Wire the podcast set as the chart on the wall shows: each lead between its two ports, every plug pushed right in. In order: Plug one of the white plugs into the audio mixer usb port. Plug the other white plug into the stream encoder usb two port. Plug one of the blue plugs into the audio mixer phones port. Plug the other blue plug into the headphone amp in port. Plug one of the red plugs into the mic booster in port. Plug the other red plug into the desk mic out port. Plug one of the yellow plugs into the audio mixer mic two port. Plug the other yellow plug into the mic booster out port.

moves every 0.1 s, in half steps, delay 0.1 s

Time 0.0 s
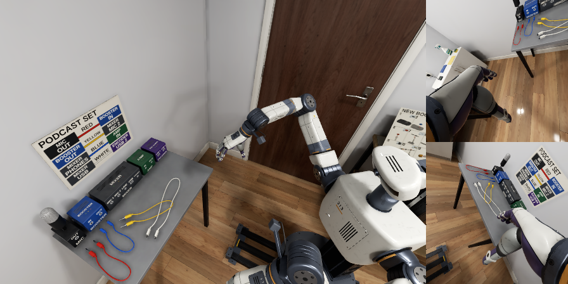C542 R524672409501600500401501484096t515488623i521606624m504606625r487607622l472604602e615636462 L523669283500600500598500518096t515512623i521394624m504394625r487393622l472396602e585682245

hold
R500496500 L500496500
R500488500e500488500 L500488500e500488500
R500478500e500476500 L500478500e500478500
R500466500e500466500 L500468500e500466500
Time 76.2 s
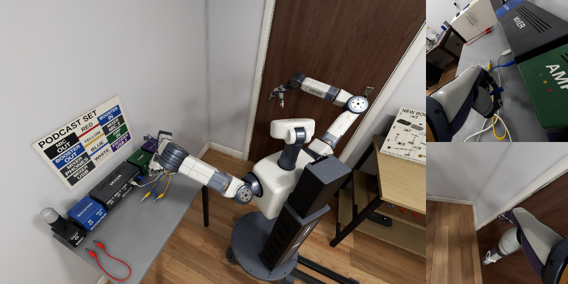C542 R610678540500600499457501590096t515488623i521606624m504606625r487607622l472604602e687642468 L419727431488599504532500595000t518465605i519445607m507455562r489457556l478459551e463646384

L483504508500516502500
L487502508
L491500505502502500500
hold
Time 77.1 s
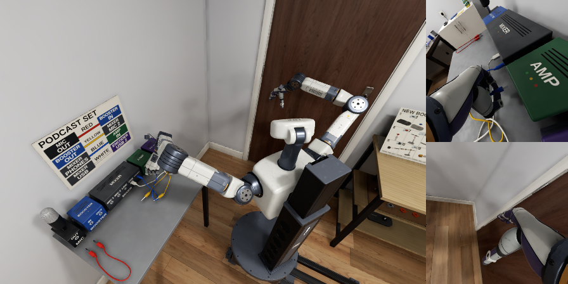C542 R610678540500600499457501590096t515488623i521606624m504606625r487607622l472604602e687642468 L415728432487599507542499591000t518465605i519445607m507455562r489457556l478459551e463646384

L492500503
L492502503
L490502503500498500500
L489502504
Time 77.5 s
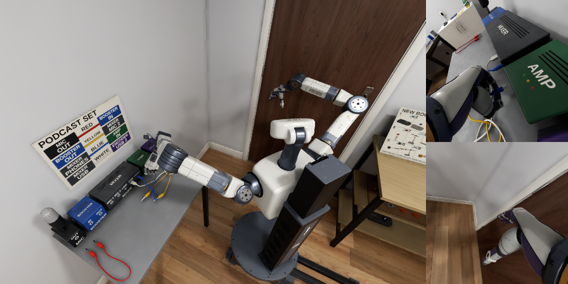C542 R610678540500600499457501590096t515488623i521606624m504606625r487607622l472604602e687642468 L413728433487599507541499591000t518465605i519445607m507455562r489457556l478459551e462647385

L489502504
L491500507
L491500507
L491500505
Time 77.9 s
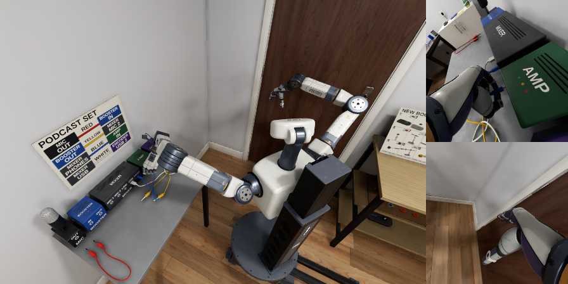C542 R610678540500600499457501590096t515488623i521606624m504606625r487607622l472604602e687642468 L411728434487599507541499591000t518465605i519445607m507455562r489457556l478459551e462648387

L492500503
hold
hold
L492502503
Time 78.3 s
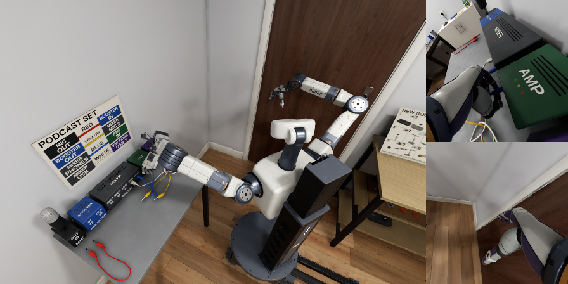C542 R610678540500600499457501590096t515488623i521606624m504606625r487607622l472604602e687642468 L410728435487599507541499591000t517465605i519445607m507455562r489457556l478459551e462648387

L485502506
L484502510
L482502510
L480502509
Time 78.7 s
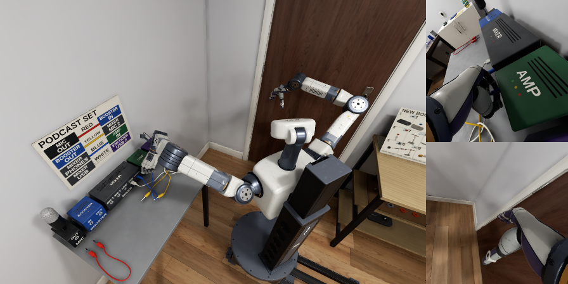C542 R610678539500600499457501590096t515488623i521606624m504606625r487607622l472604602e687642468 L408728435487599506541499591000t516464605i519445607m507455562r489457556l478459551e461649389

L480502509
L485502508
Lt505484491i504516489
L493502503
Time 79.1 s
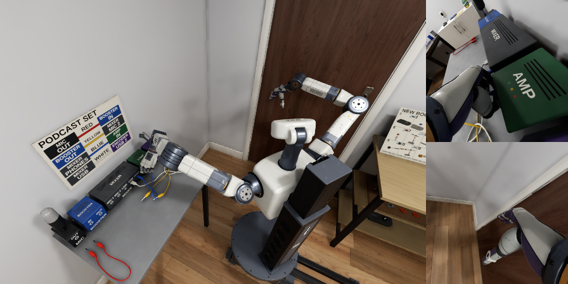C542 R611678539500600499457501590096t515488623i521606624m504606625r487607622l472604602e687642468 L407728436487599507541499591000t514464605i519445607m507455562r489457556l478459551e461650390

L498502502
L502502498
L505502497
L504502499
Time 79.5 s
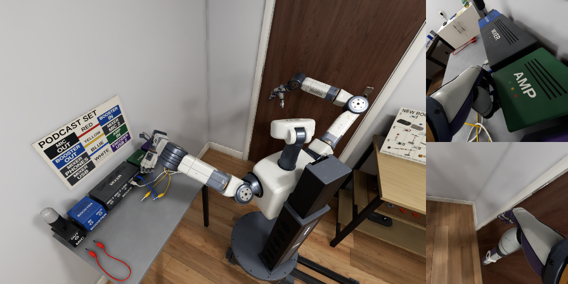C542 R610678540500600499457501590096t515488623i521606624m504606625r487607622l472604602e687642468 L407728436487599507541499591000t516464605i519445607m507455562r489457556l478459551e461649389

L502502498498500500500
hold
L502500498
Lt502487493i503512492
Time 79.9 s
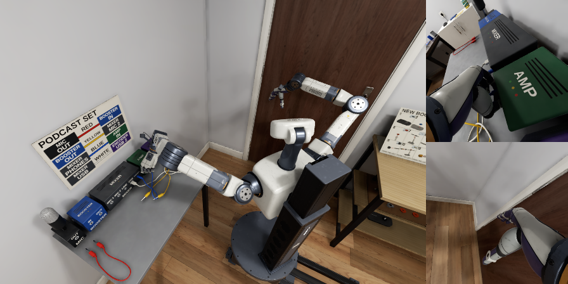C542 R610678540500600499457501590096t515488623i521606624m504606625r487607622l472604602e687642468 L408728436487599506541500591000t517465605i519445607m507455562r489457556l478459551e462649389

L500500500t501496498i501505498
L500498500t500501500i500499500
L502490498t500504502i500497500
L505480495t500505501i499496499
L513462492t500506500i499493500m500501505r500502503l500500503
L522452489t501502499m500501506r501503504l500501503
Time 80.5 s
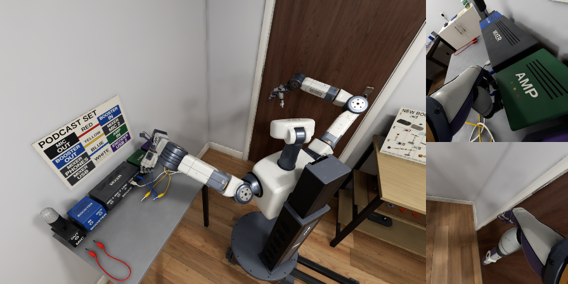C542 R610678540500600499457501590096t515488623i521606624m504606625r487607622l472604602e687642468 L408726435487599506541500591005t516468607i518441607m507455562r489457556l478459551e462648388

L524456489t501500500i500497500m500500506r500502506l501502506
L520472491m500500506e505490477
L511488494m500500505r500500502l500500503
Lm500501504r500500502l500500502
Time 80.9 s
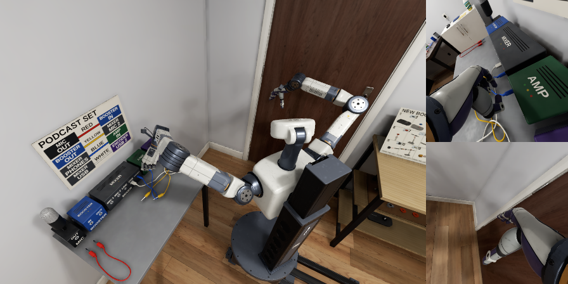C542 R610678540500600499457501590096t515488623i521606624m504606625r487607622l472604602e687642468 L413717433487599506541500591009t517470606i518436608m507456570r490460562l479461557e464644383

L500500500r500500502
Lr500500502
L498500498t500504500i499496500r500500502l501500501
L494500487
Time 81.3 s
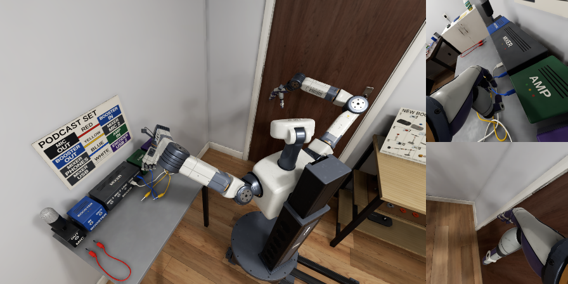C542 R610678540500600499457501590096t515488623i521606624m504606625r487607622l472604602e687642468 L413717433487599506541500591009t517471606i518436608m507457574r490460565l478461559e464644382

L488500472
L481500449498502498500
L475502426499502496500
L469502409499502496500
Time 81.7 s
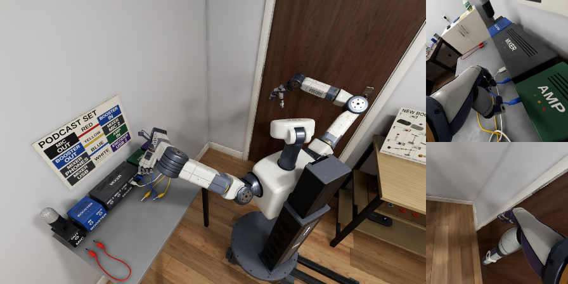C542 R610678540500600499457501590096t515488623i521606624m504606625r487607622l472604602e687642468 L409717422488599506542500591015t517474606i517432608m507457574r490460566l479461560e463645373

L464502400499500496500
L464500400499500496500
L465500398496502497500
L464502400496502497500
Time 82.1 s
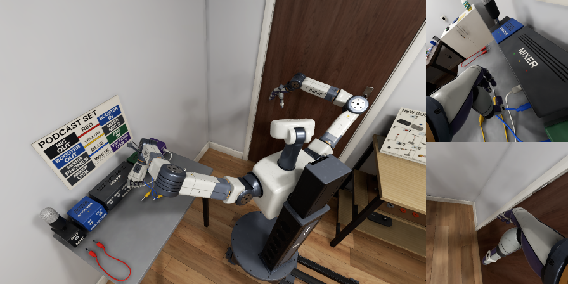C542 R610678540500600499457501590096t515488623i521606624m504606625r487607622l472604602e687643468 L403717403491599505542499591015t517474606i517432608m507457574r490460566l479461560e463648359

L464502400
L462502399496500497500
L461500395497502495500
L463500397497502495500
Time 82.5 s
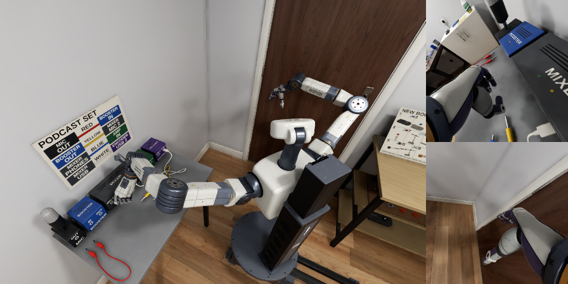C542 R610678540500600499457501590096t515488623i521606624m504606625r487607622l472604602e687643468 L393718378495600504544499590015t517474606i517432608m507457574r490460566l479461560e467652343

L461500395
L461500397498500498500
L462500399497500495500
L464506402496502497500
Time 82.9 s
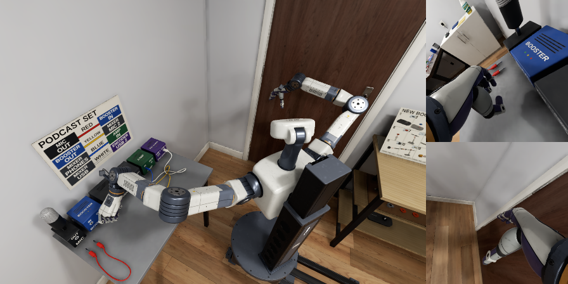C542 R610678540500600499457501590096t515488623i521606624m504606625r487607622l472604602e687642468 L386718358497600503544499590015t517474606i517432608m507457574r490460566l479461560e470653338

L467516410496502497500
L471530423
L475540438498500498500
L484538457
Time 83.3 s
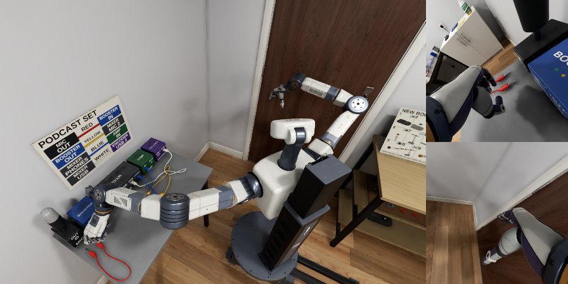C542 R610678540500600499457501590096t515488623i521606624m504606625r487607622l472604602e687642468 L379724338500600501545499589015t517474606i517432608m507457574r490460566l479461560e469658334

L493528479
L497512492
hold
L500500500
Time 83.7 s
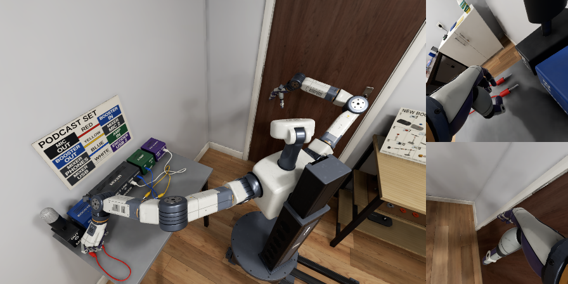C542 R610678540500600499457501590096t515488623i521606624m504606625r487607622l472604602e687642468 L378727335500600501545499589015t517474606i517432608m507457574r490460566l479461560e468660334

hold
L500502500
L500512502
L501524504500502500500
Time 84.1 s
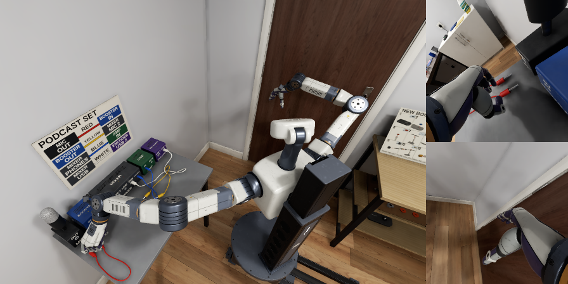C542 R610678540500600499457501590096t515488623i521606624m504606625r487607622l472604602e687642468 L378728335500600501545499589015t517474606i517432608m507457574r490460566l479461560e468660334

L503534507
L505536509498502500500
L506532511
L506522511
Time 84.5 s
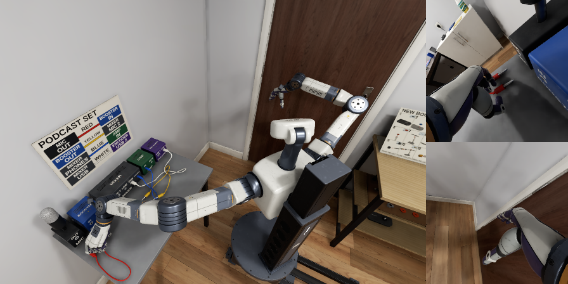C542 R610678540500600499457501590096t515488623i521606624m504606625r487607622l472604602e687642468 L378735337501600500547500589015t517474606i517432608m507457574r490460566l479461560e467662334

L505514509
L503510507
hold
hold
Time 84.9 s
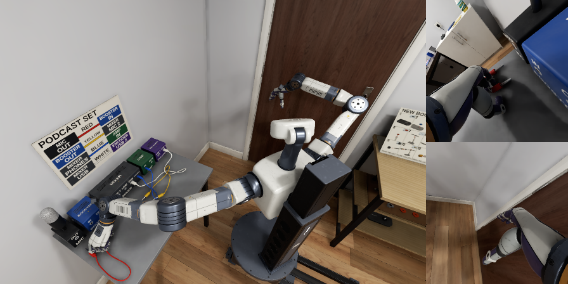C542 R610678540500600499457501590096t515488623i521606624m504606625r487607622l472604602e687642468 L379738338500600500546500589015t517474606i517432607m507457574r490460566l479461560e466662334

L500502502
hold
hold
Li500500501
